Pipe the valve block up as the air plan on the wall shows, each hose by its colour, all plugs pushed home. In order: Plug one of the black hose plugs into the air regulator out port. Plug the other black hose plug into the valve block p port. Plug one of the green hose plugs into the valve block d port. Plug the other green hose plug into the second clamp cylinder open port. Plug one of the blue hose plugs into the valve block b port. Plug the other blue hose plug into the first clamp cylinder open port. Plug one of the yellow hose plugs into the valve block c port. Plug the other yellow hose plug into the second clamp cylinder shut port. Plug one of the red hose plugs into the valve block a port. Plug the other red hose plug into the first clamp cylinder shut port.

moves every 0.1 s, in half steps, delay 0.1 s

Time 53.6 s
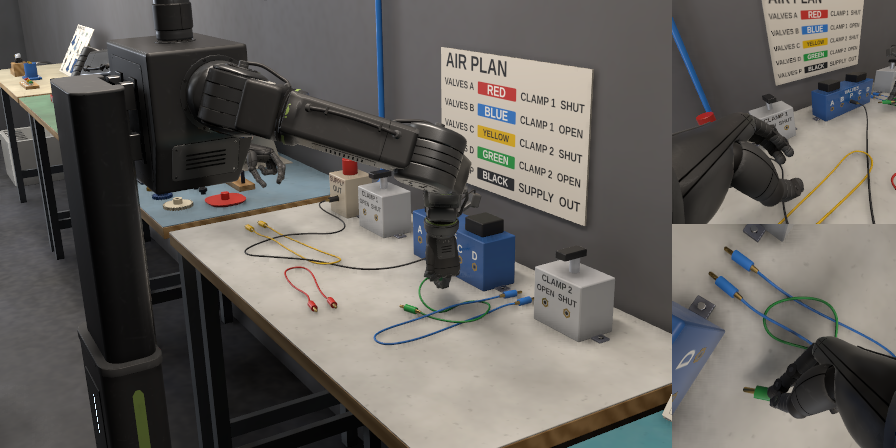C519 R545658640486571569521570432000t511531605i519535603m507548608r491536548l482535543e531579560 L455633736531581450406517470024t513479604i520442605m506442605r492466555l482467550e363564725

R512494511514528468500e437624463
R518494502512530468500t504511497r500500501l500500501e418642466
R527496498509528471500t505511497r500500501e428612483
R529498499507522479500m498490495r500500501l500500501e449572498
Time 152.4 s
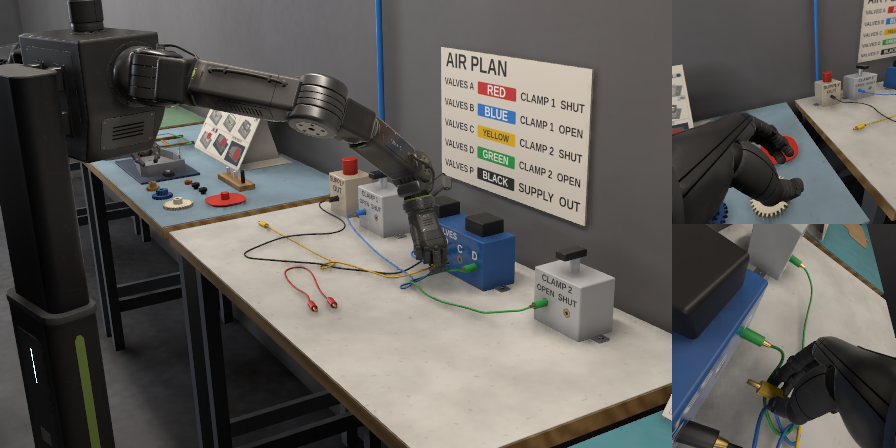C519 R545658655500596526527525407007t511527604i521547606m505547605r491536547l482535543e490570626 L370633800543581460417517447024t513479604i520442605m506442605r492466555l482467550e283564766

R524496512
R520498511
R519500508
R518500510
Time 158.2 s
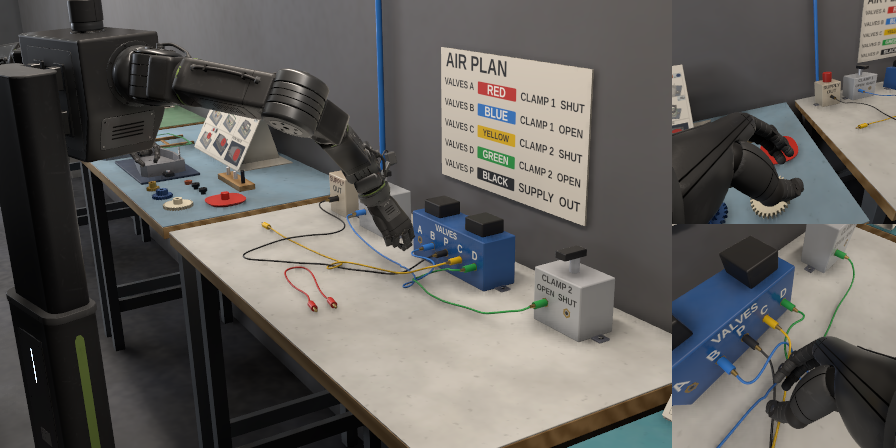C519 R523648672502577564566547442018t512523604i520555606m505555606r491534555l482533550e480563601 L370633800543581460417517447024t513479604i520442605m506442605r492466555l482467550e283564766

R415500599513452497500e519506533
R415498601509452498500e523508542
R415500601507452497500e525512551
R415500601505452497500e526512555
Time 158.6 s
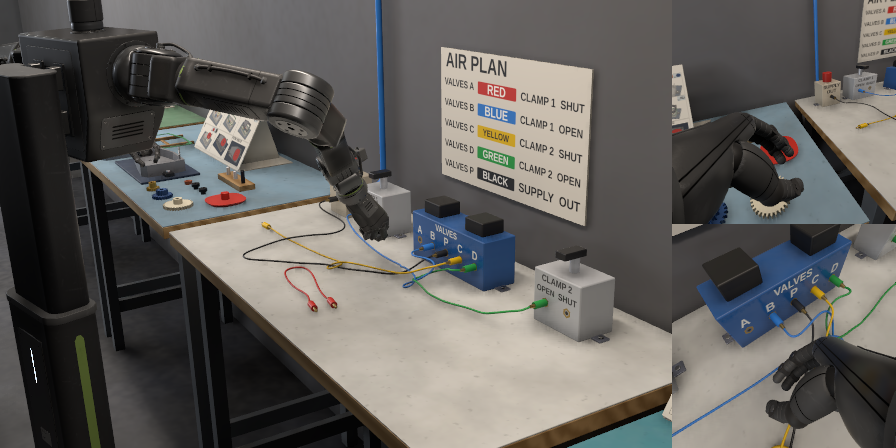C519 R508648689485572567580549464018t512523604i520555606m505555606r491534555l482533550e484565607 L370633800543581460417517447024t513479604i520442605m506442605r492466555l482467550e283563766

R415498601505450497500e526516566
R415498601504450499500e526514574
R415498601504452499500e524512580
R415498601505452497500
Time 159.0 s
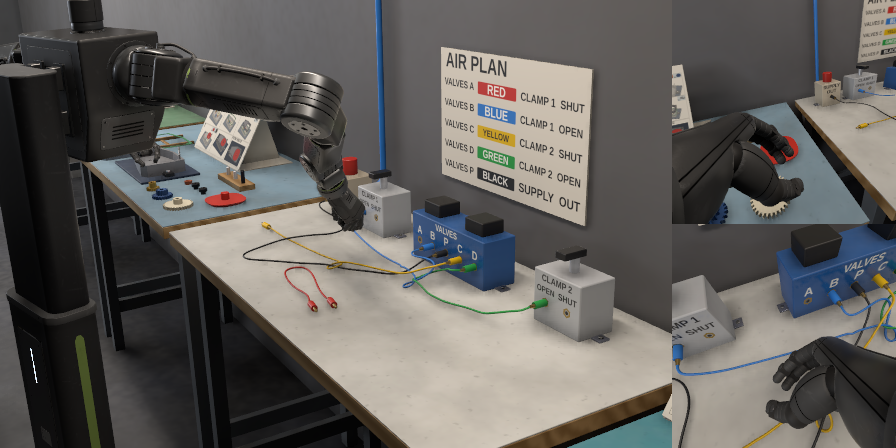C519 R494648706468571562587548489018t512523604i520555606m505555606r491534555l482533550e488567619 L370633800543581460417517447024t513479604i520442605m506442605r492466555l482467550e283563766

R415498601503452495500
R417500600500454492500
R420498596496456489500e511506609
R423498591492458484500e506502614
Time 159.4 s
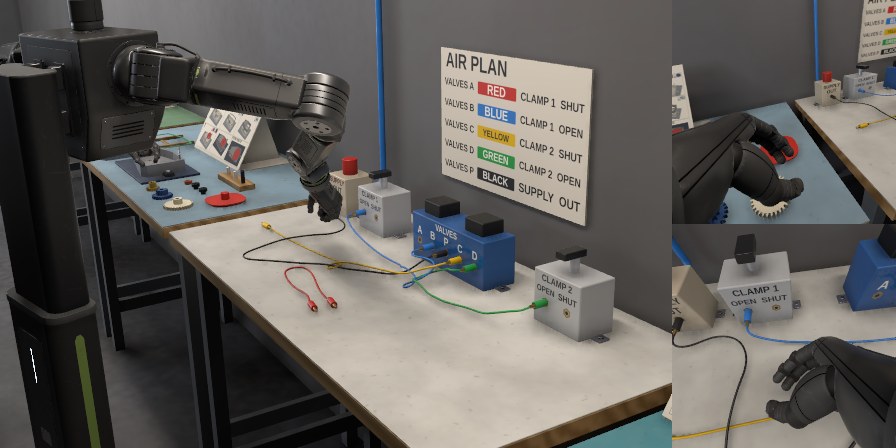C519 R480648723455572552588545514018t512523604i520555606m505555606r491534555l482533550e491570635 L369633800543581460417517447024t513479604i520442605m506442605r492466555l482467550e283563766

R427500583489462477500e501494619
R433502577486466472500e492496619
R436504571485470468500
R442506564484472465500
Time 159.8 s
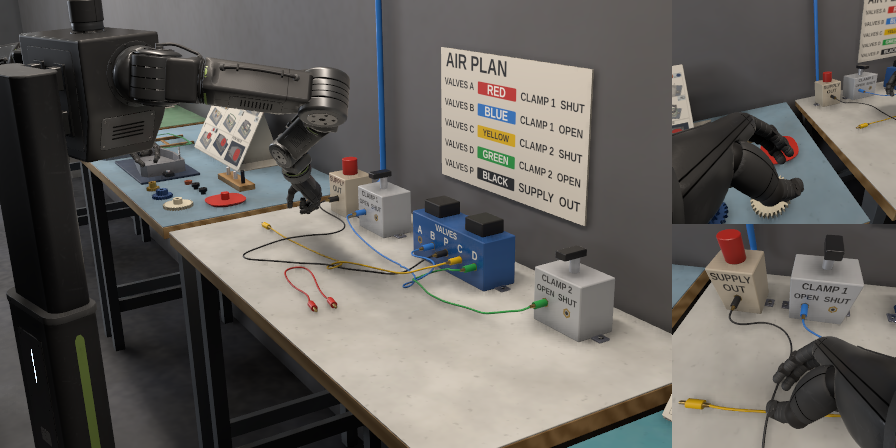C519 R468649737455581537588536530018t512523604i520555606m505555606r491534555l482533550e490569654 L369633800543581460417517447024t513479604i520442605m506442605r492466555l482467550e283564765

R445510559482474463500
R450514554484476461500
R451520550485478459500e454506606
R454524547487480458500e447510603
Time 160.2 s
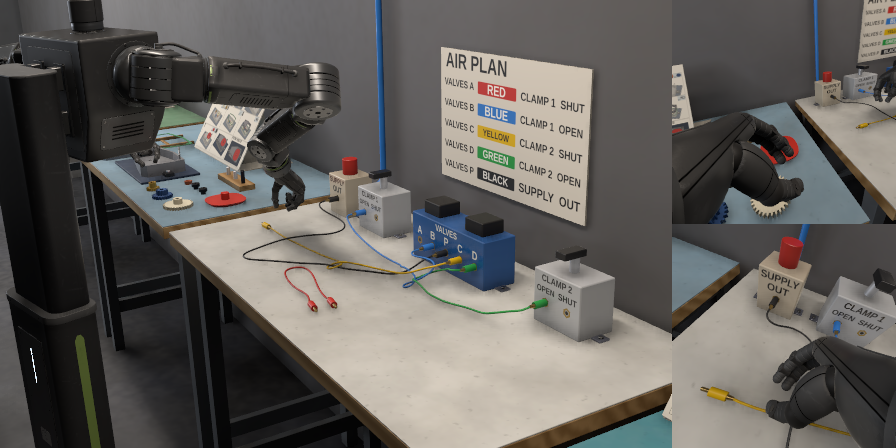C519 R459651747469593522589520541018t512523604i520555606m505555606r491534555l482533550e485570673 L369633800543581460417517447024t513479604i520442605m506442605r492466555l482467550e283564765

R456526545487480458500e441522595
R457530541487480458500e438540578
R466526533490484465500
R477516519
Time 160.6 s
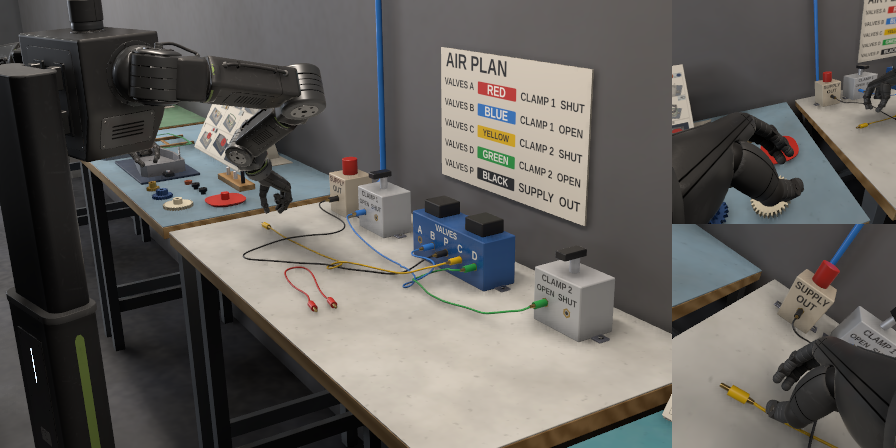C519 R453656755490599512586503550018t512523604i520555606m505555606r491534555l482533550e475575686 L369633800543581460417517447024t513479604i520442605m506442605r492466555l482467550e283563766

R490506508498496489500
R496500499501498496500
hold
hold
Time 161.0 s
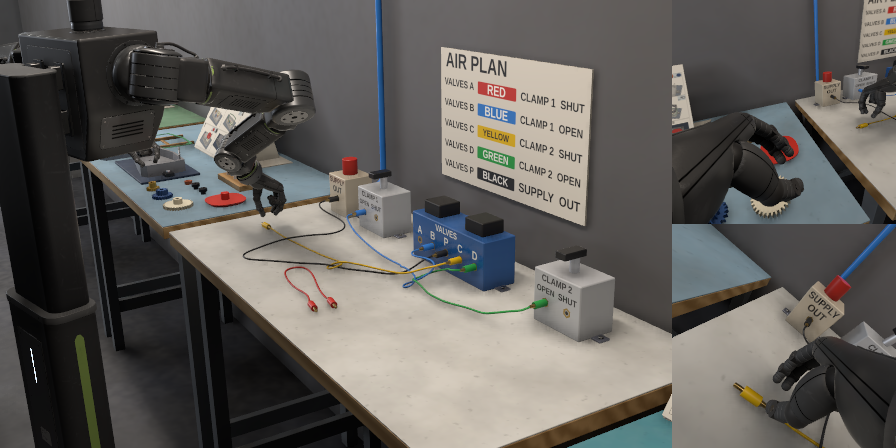C519 R451658757497599510585498553018t512523604i520555606m505555606r491534555l482533550e473576688 L369633800543581460417517447024t513479604i520442605m506442605r492466555l482467550e283563766

R498520501t500498501i500503500m500503500
R494540507
R494548507t500498500
R495544505
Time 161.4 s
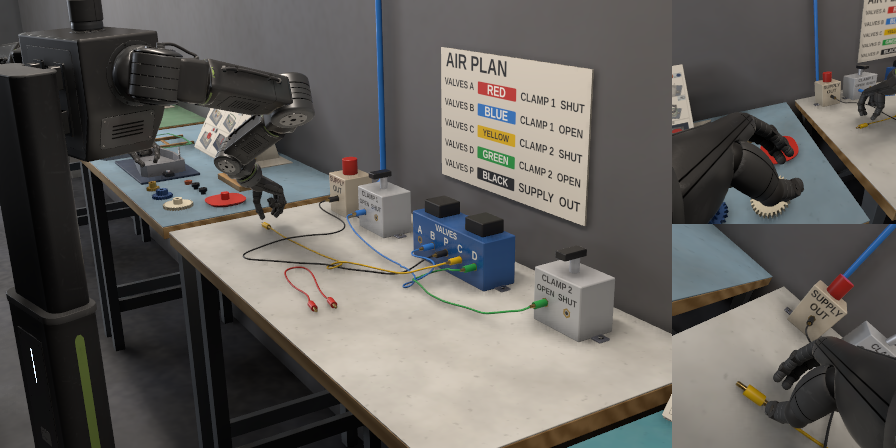C519 R451662757497599510585498553023t512522605i520557606m505557606r491534555l482533550e471580689 L369633800543581460417517447024t513479604i520442605m506442605r492466555l482467550e283563766

R498532501
R499524498
hold
hold
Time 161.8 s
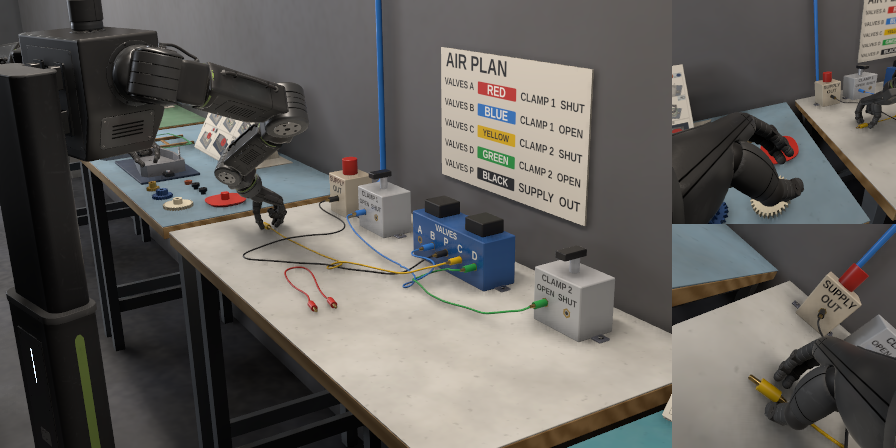C519 R450667758497599510585497553024t512521604i520558606m505558605r491534555l482533550e469583690 L369633800543581460417517447024t513479604i520442605m506442605r492466555l482467550e283563766

hold
R500504498t501500500
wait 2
Rt501505500i500494500m500495500
hold
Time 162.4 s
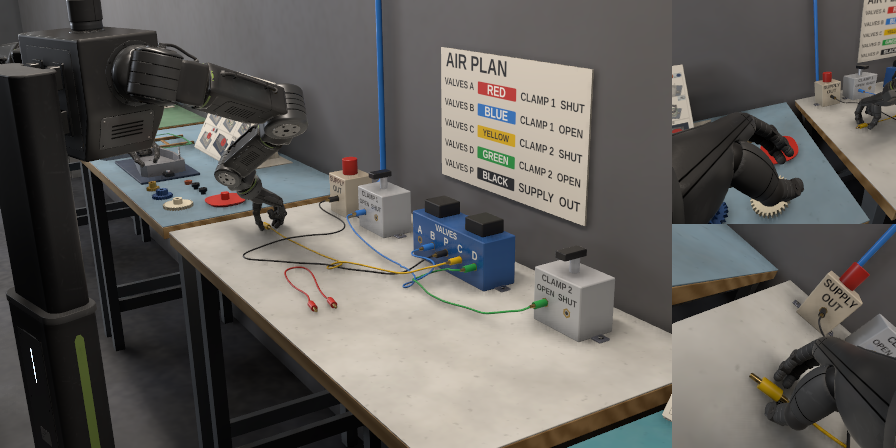C519 R450667758497599510585497553023t512521604i520556606m505557605r491534555l482533550e469583690 L369633800543581460417517447024t513479604i520442605m506442605r492466555l482467550e283563766

Ri500494500
Rt500505500i500494500m500495500
Rt500505500i500494500m500495500
Rt501506499i500493499m500495500
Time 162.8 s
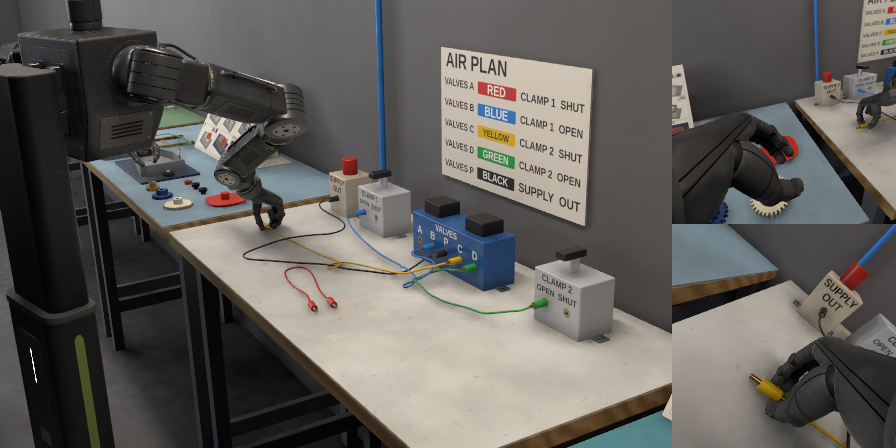C519 R450667758496599510585498553013t512523605i520548606m505550605r491534555l482533550e469583690 L369633800543581460417517447024t513479604i520442605m506442605r492466555l482467550e283563766

Rt501507499i500493499m500495500
Rt501503499i500499499m500495500
Rm500495500
Rt501505499i499497499m500501500
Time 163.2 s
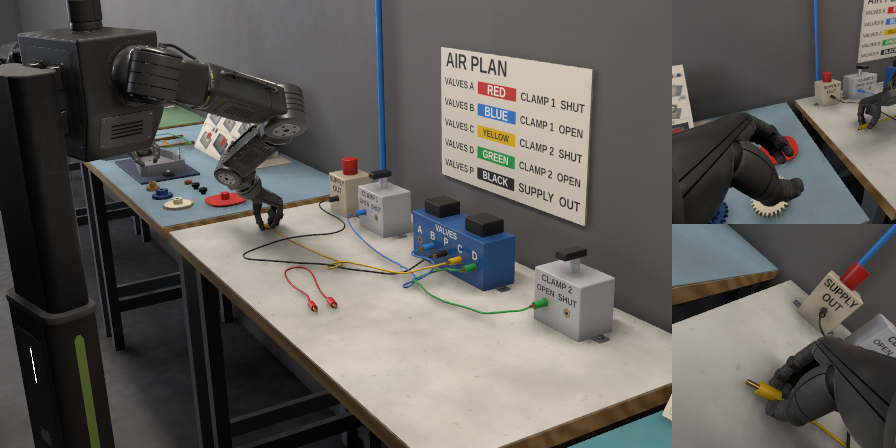C519 R450667758496599510585498553010t512523605i521546605m505545605r491534555l482533550e469583690 L369633800543581460417517447024t513479604i520442605m506442605r492466555l482467550e283563766

Rt501511498i499494499m500500499r500500499
Rt502516496i498492498m500498498r500500497l501500498
Rt502517495i498491497m500495498
hold
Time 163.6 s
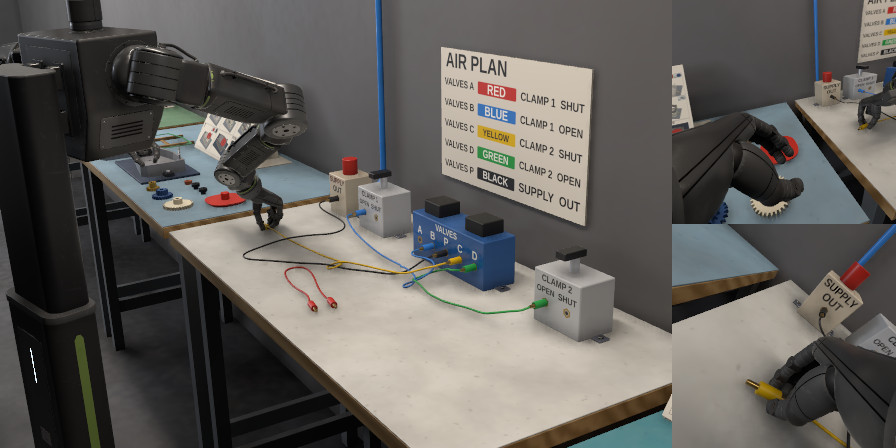C519 R450667758496599510585498553008t512525605i521545606m506545604r491534553l482533548e469583690 L369633800543581460417517447024t513479604i520442605m506442605r492466555l482467550e283563766

R503494497501500504500m499495498r500500498l501500498
R505474495504504511500r500500498
R509460490505510522500t502516495r500500498l500500498
R511454486505514530500
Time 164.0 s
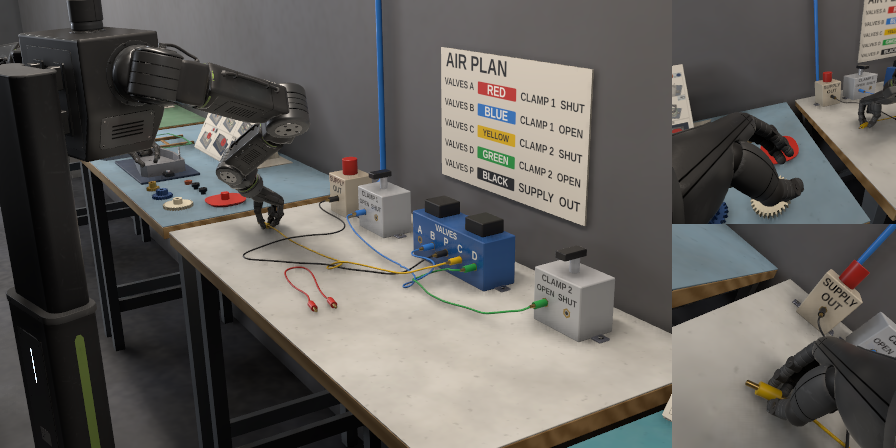C519 R451665758491599511586502551007t511525605i521545606m505545605r492534551l483533546e472582687 L370633800543581459417517447024t513479604i520442605m506442605r492466555l482467550e283563766

R517458481507516539500m500494497r500500498l500500498
R519462480509518541500
R524468477510520544500
R524472475513522542500r500501498l500501499
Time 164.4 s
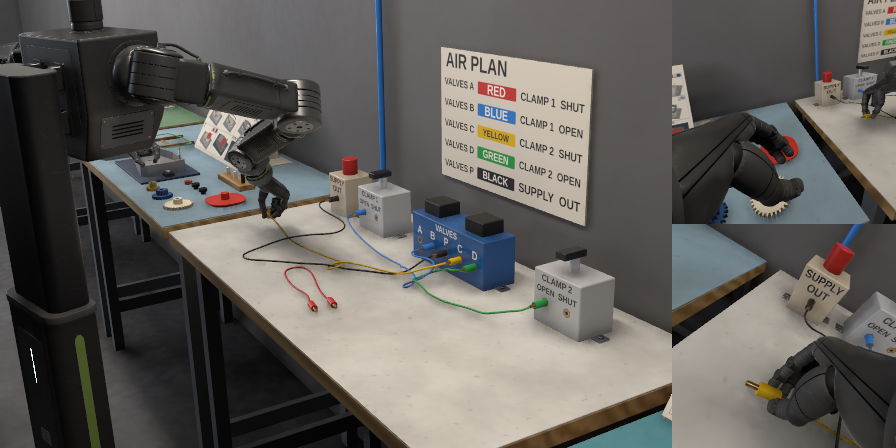C519 R453658755471594518588519543007t511525604i522545606m506545605r492534549l482533544e479579678 L369633800543581459417517447024t513479604i520442605m506442605r492466555l482467550e283563766

R526474469515524542500
R529476466515526541500
R532480460516528539500
R535482457514530536500e524502424
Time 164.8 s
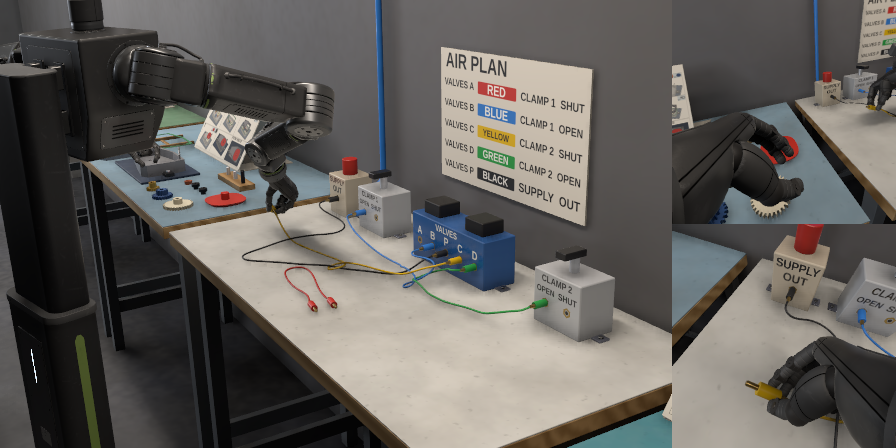C519 R457654751454583531587537532007t511525604i522545606m506545605r492534548l482534543e485580665 L369633800543581459417517447024t513479604i520442605m506442605r492466555l482467550e283563766

R536486451513532534500e522498423
R541488448512536529500
R542492442509540525500
R544492436506544518500
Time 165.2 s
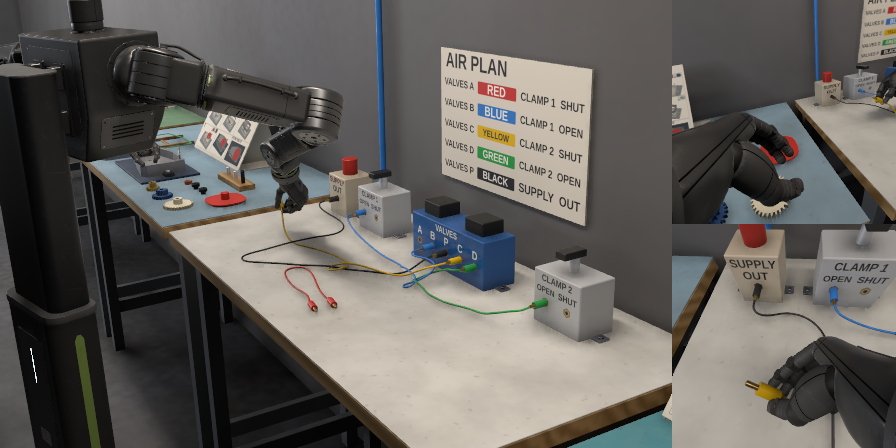C519 R463652743448572546585550518007t511525604i522545606m506545605r492534548l482534543e488580652 L369633800543581459417517447024t513479604i520442605m506442605r492466555l482467550e283564766

R547494433501546513500
R547496431498548510500e503498435
R549496429494548509500e504490441
R549498429494548509500
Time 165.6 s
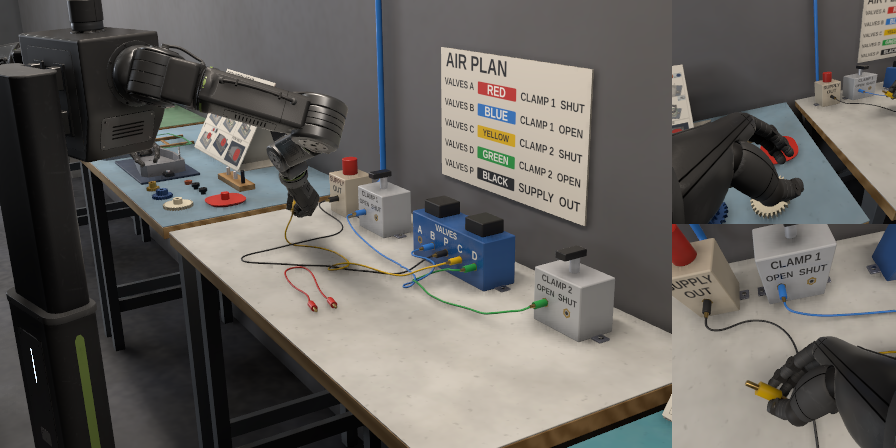C519 R471651732457568559583556494007t511525604i522545606m506545605r492534548l482534543e489580640 L369633800543581459417517447024t513479604i520442605m506442605r492466555l482467550e283563766

R551498430492548508500
R552500428492548506500
R550498428492548506500
R550500428492548506500
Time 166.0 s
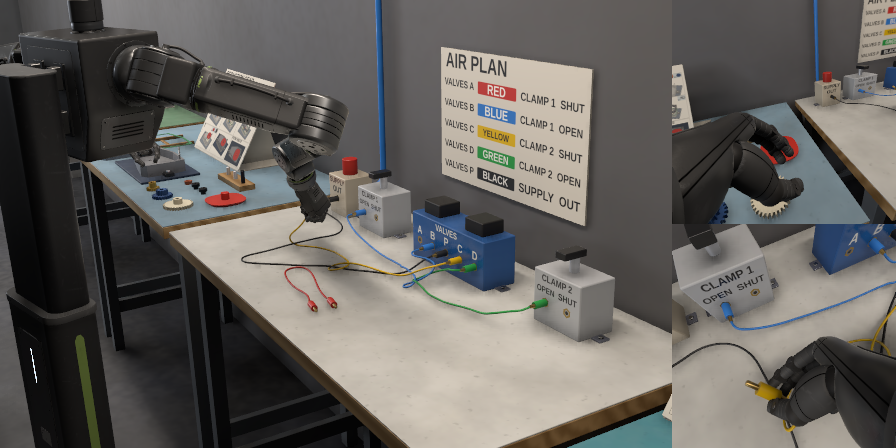C519 R480650721472569566575559470007t511525604i522545606m506545605r492534548l482534543e488579631 L369633800543581459417517447024t513479604i520442605m506442605r492466555l482467550e283564766

R552500428490548508500e498484456
R554498426489546512500e497480460
R557498425486544515500e497476460
R559496425485540519500e497474462
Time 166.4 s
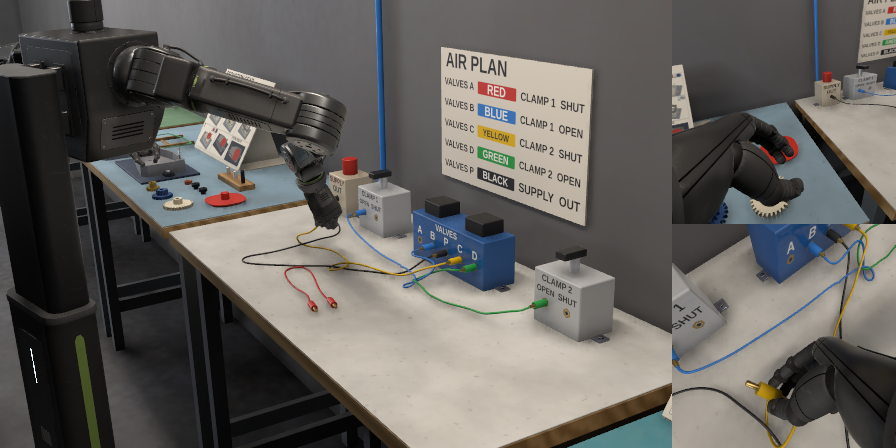C519 R490650709486572568560561448007t511525604i522545606m506545605r492534548l482534543e487576623 L369633800543581459417517447024t513479604i520442605m506442605r492466555l482467550e283563766

R559498424484534525500
R562498422484530533500
R562498428489524537500
R564496437495518538500
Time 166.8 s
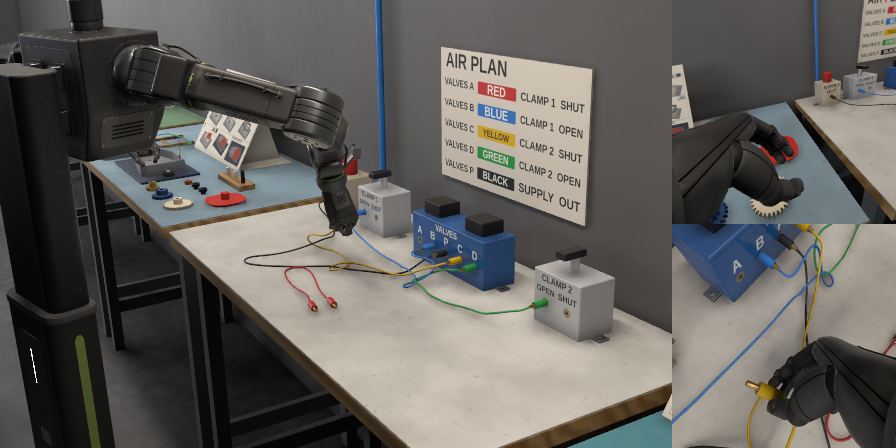C519 R500651696485576564538564433007t511525604i522545606m506545605r492534548l482534543e486572617 L369633800543581459417517447024t513479604i520442605m506442605r492466555l482467550e283563766

R560494455500512533500
R556494472502508525500
R542496487504506517500
hold
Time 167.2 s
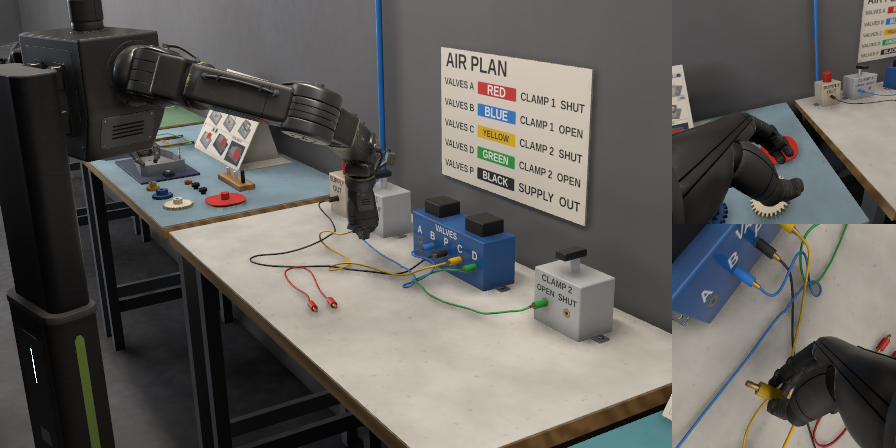C519 R509650691477572565523569432007t511525604i522545606m506545605r492534548l482534543e486571615 L370633800543581460417517447024t513479604i520442605m506442605r492466555l482467550e283563766

hold
R502498499500500500500
hold
hold
hold
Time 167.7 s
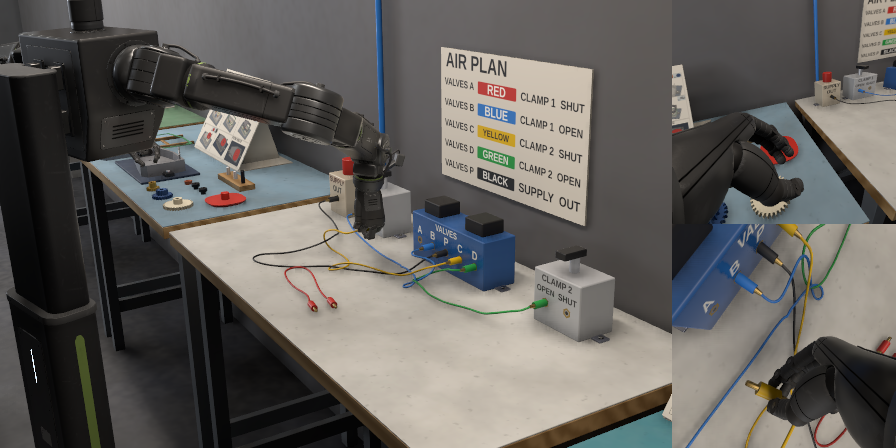C519 R510650691476571566521570432007t511525604i522545606m506545605r492534548l482534543e486571616 L369633800543581460417517447024t513479604i520442605m506442605r492466555l482467550e283563766

B499496500
B497489500
B495480500
R502500490 B493472500
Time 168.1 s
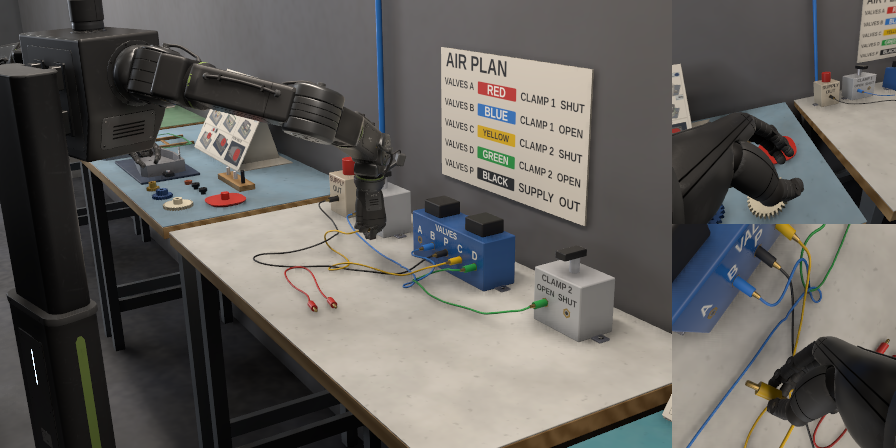C519 R512650687476572566522570432007t511525604i522545606m506545605r492534548l482534543e488571611 L371633796543580459417517447024t513479604i520442605m506442605r492466555l482467550e286563761

B491465500
B489458500
B487452500
B486447500
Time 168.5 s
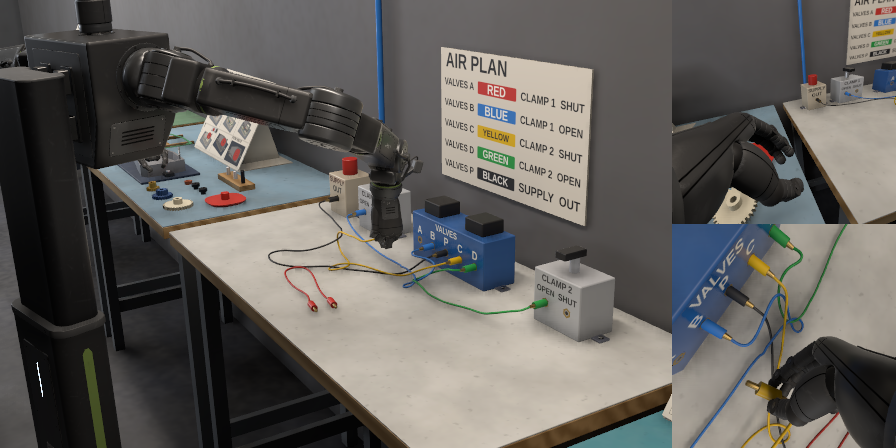C519 R521650670476571566521570432007t511525604i522545606m506545605r492534548l482534543e497571595 L380633779543581459417517447024t513479604i520442605m506442605r492466555l482467550e294563745

B485442500
B484438500
B483435499
B483434499
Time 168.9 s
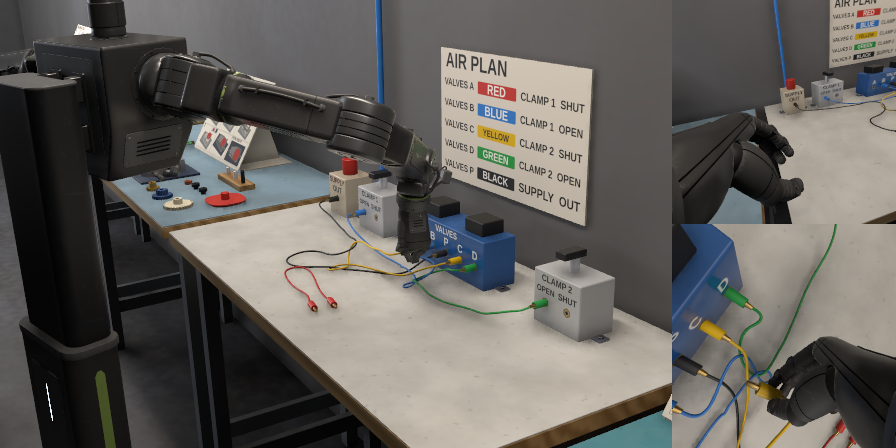C519 R534650646476571566521570432007t511525604i522545606m506545605r492534548l482534543e510571571 L393633755543581459417517447024t513479604i520442605m506442605r492466555l482467550e307563721

B483433500
B483433500
B483434500
B483436500
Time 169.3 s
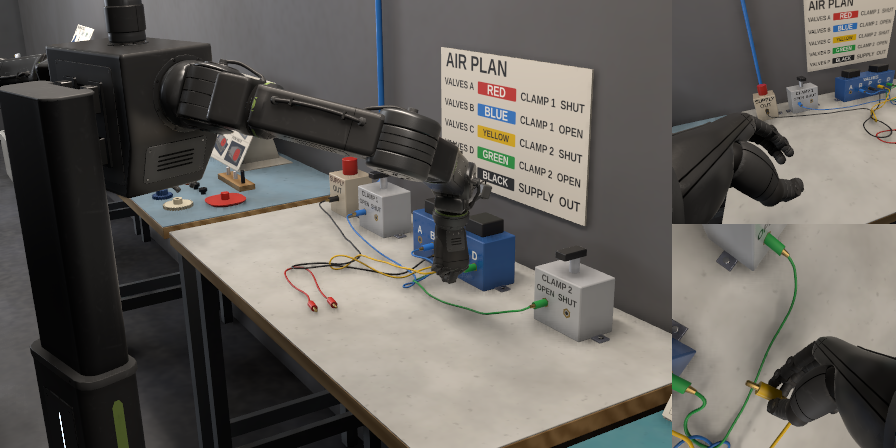C519 R549650619476571566521570432007t511525604i522545606m506545605r492534548l482534543e524571544 L408633728543581459417517447024t513479604i520442605m506442605r492466555l482467550e322563694

B484439500
B485443500
B487448500
B488454500
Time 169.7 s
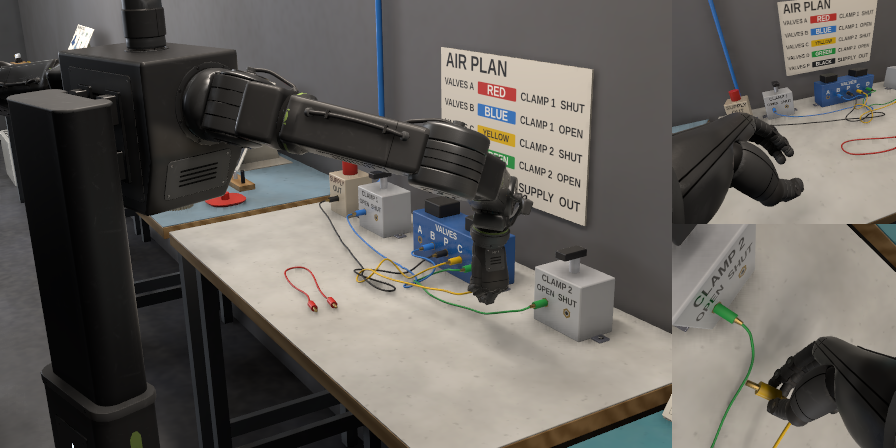C519 R561650595476571566521570432007t511525604i522545606m506545605r492534548l482534543e537571521 L420633705543581460417517447024t513479604i520442605m506442605r492466555l482467550e334563671

B490460500
B491467500
B493475500
B496483500
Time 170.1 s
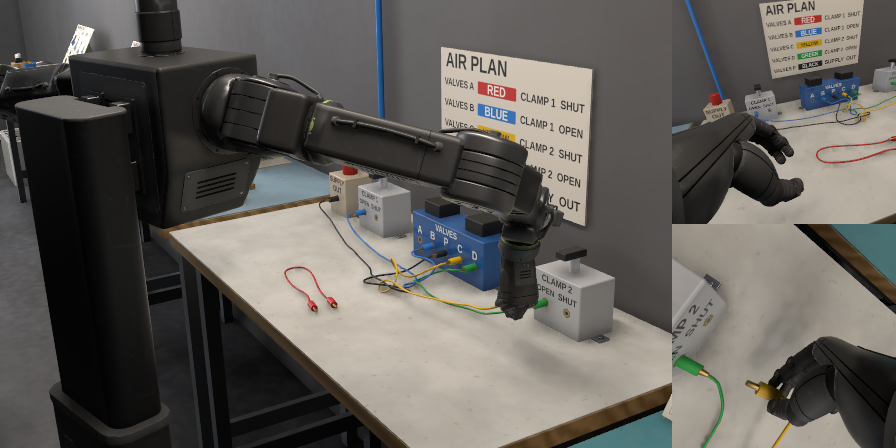C519 R568650582476571566521570432007t511525604i522545606m506545605r492534548l482534543e544571507 L428633691543581460417517447024t513479604i520442605m506442605r492466555l482467550e341563658

B498491500
hold
hold
hold
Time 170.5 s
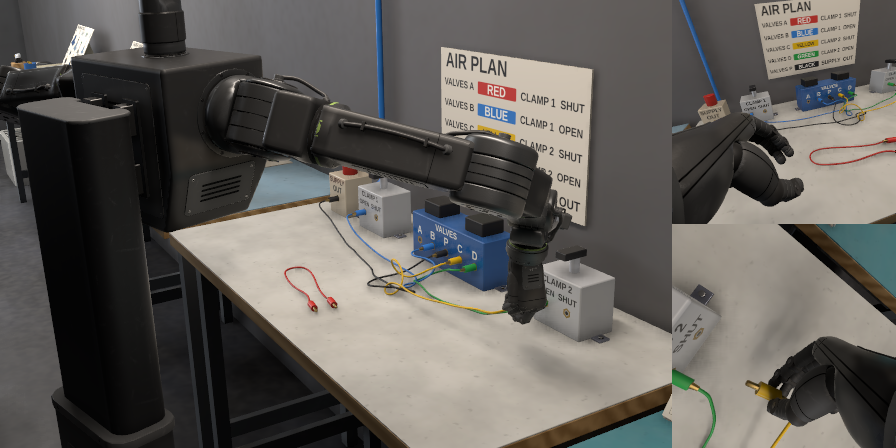C519 R569650580476571566521570432007t511525604i522545606m506545605r492534548l482534543e545571505 L428633690543581459417517447024t513479604i520442605m506442605r492466555l482467550e342563656

hold
hold
hold
hold
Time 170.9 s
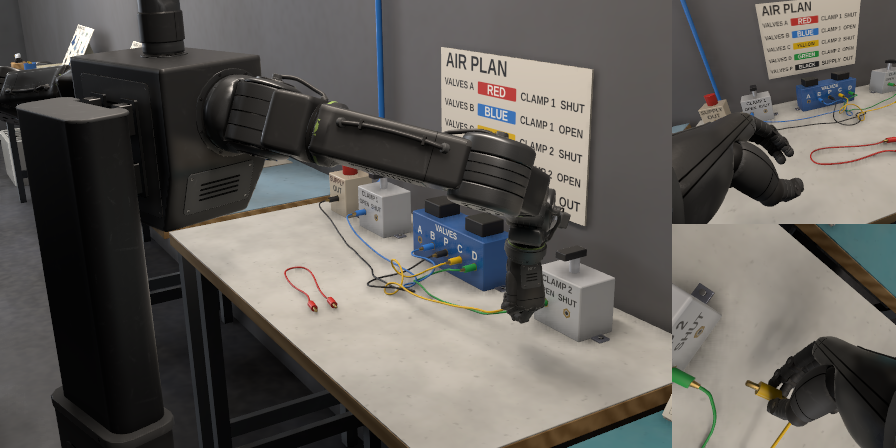C519 R569650580476571566521570432007t511525604i522545606m506545605r492534548l482534543e545571505 L428633689543581460417517447024t513479604i520442605m506442605r492466555l482467550e342563656

hold
R508516500
R520532501
R528546503500502500500
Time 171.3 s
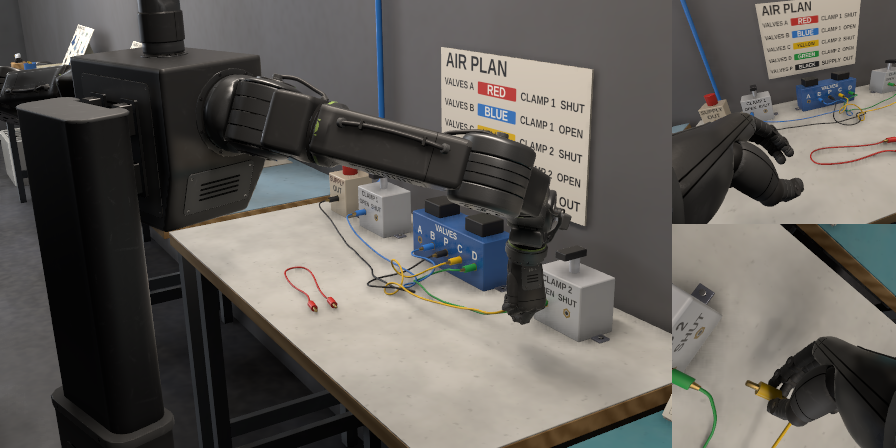C519 R570652580476571566521570432007t511525604i522545606m506545605r492534548l482534543e545572507 L428633690543581459417517447024t513479604i520442605m506442605r492466555l482467550e342563656

R530546503
R522534501
hold
hold
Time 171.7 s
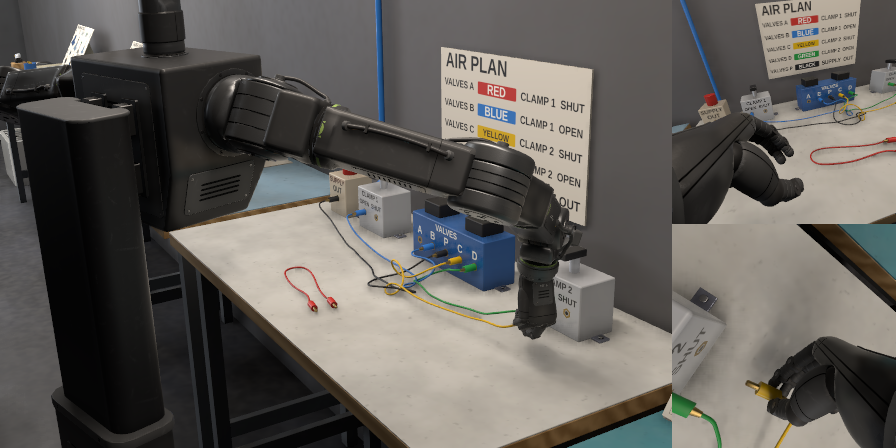C519 R575658581476571566520570432007t511525604i522545606m506545605r492534548l482534543e545575511 L428633690543581459417517447024t513479604i520442605m506442605r492466555l482467550e342563656

hold
hold
hold
R519502507497504505500
